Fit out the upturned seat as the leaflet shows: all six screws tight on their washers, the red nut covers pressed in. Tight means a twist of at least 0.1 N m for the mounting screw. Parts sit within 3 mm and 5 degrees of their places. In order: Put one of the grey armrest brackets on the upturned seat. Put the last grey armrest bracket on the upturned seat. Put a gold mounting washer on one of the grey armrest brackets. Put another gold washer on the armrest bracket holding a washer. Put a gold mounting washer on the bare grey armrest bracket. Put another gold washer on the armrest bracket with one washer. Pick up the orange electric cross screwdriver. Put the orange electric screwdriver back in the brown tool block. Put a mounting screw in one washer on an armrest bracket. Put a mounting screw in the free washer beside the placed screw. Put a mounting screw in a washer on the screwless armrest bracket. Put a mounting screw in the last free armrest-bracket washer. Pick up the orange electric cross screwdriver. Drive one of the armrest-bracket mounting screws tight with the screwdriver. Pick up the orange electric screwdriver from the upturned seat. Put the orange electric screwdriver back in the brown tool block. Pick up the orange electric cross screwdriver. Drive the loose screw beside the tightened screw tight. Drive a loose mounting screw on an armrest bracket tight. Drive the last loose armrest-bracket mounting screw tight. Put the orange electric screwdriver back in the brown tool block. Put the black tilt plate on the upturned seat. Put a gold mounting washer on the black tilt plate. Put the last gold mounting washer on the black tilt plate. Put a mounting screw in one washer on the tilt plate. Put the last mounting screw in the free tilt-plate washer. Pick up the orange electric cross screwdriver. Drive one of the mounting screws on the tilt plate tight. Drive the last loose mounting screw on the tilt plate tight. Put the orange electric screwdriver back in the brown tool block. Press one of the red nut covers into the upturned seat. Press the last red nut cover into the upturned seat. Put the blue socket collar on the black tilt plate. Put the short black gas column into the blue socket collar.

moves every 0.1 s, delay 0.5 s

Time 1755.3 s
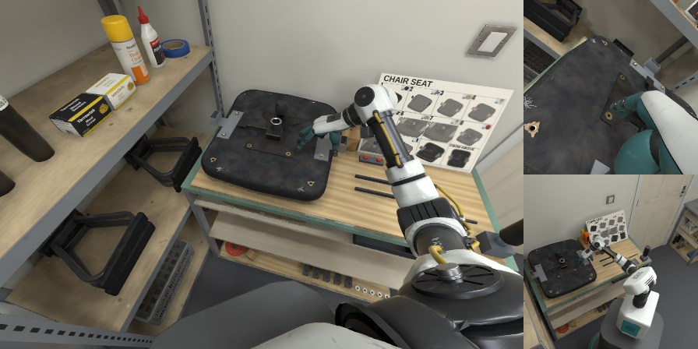C551 R543630383493600502405493529096t515488623i523606624m506606626r490541566l478539559e579604301 E480550

B500500427
B500500426
B500500425
B499500430
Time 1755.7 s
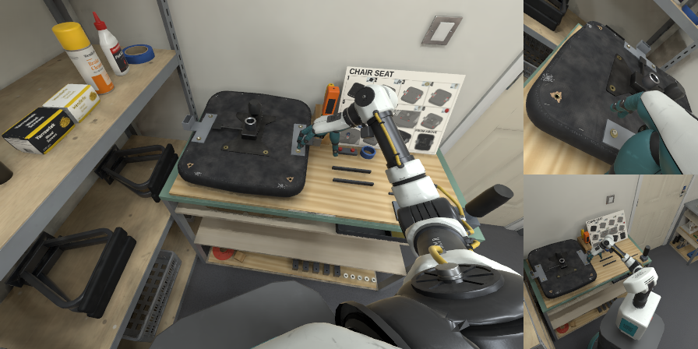C551 R551626380493600502405493531096t515488623i523606624m506606626r490541566l478539559e585600299 E480550

B499500434
B500499441
B500499452
B500500463
